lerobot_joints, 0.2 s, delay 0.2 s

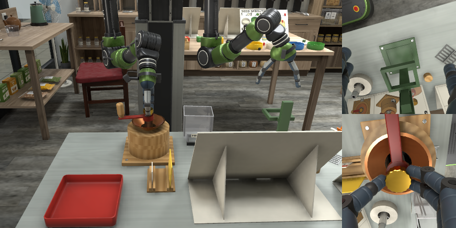R joints -28 -2 119 -19 -82 -154, 458 -57 921, 0 0 -100, -100 2 0, 27, tips 0 -25 145, 12 19 146, -12 19 147. L joints 32 -3 133 -23 -96 -152, 365 447 990, 0 0 -100, 36 93 0, 126, tips 0 75 145, 12 -74 147, -12 -74 147. Torso joints 656. Base. Camera 1419 -36 1356, -90 6 -43, 6 100 1
{"right_j1.pos": -28.5, "right_j2.pos": -1.7, "right_j3.pos": 118.9, "right_j4.pos": -19.0, "right_j5.pos": -81.8, "right_j6.pos": -153.5, "right_grip.pos": 21, "right_thumb_x.pos": 0.0, "right_thumb_y.pos": -24.9, "right_thumb_z.pos": 144.9, "right_index_x.pos": 11.5, "right_index_y.pos": 18.9, "right_index_z.pos": 146.3, "right_middle_x.pos": -11.5, "right_middle_y.pos": 18.8, "right_middle_z.pos": 146.6, "left_j1.pos": 31.8, "left_j2.pos": -3.1, "left_j3.pos": 133.2, "left_j4.pos": -23.2, "left_j5.pos": -95.9, "left_j6.pos": -152.2, "left_grip.pos": 100, "left_thumb_x.pos": 0.0, "left_thumb_y.pos": 75.2, "left_thumb_z.pos": 145.4, "left_index_x.pos": 11.5, "left_index_y.pos": -74.1, "left_index_z.pos": 146.5, "left_middle_x.pos": -11.5, "left_middle_y.pos": -74.1, "left_middle_z.pos": 146.5, "t1.pos": 656.4, "forward.pos": 0.0, "left.pos": 0.0, "turn_left.pos": 0.0}

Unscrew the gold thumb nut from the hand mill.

{"right_j1.pos": -26.6, "right_j2.pos": -2.6, "right_j3.pos": 120.2, "right_j4.pos": -11.7, "right_j5.pos": -78.9, "right_j6.pos": -164.0, "right_grip.pos": 9, "right_thumb_x.pos": 0.0, "right_thumb_y.pos": -12.0, "right_thumb_z.pos": 140.9, "right_index_x.pos": 11.5, "right_index_y.pos": 9.1, "right_index_z.pos": 143.3, "right_middle_x.pos": -11.5, "right_middle_y.pos": 8.1, "right_middle_z.pos": 143.4, "left_j1.pos": 31.8, "left_j2.pos": -3.1, "left_j3.pos": 133.2, "left_j4.pos": -23.2, "left_j5.pos": -95.9, "left_j6.pos": -152.2, "left_grip.pos": 100, "left_thumb_x.pos": 0.0, "left_thumb_y.pos": 75.2, "left_thumb_z.pos": 145.4, "left_index_x.pos": 11.5, "left_index_y.pos": -74.1, "left_index_z.pos": 146.5, "left_middle_x.pos": -11.5, "left_middle_y.pos": -74.1, "left_middle_z.pos": 146.5, "t1.pos": 656.4, "forward.pos": 0.0, "left.pos": 0.0, "turn_left.pos": 0.0}
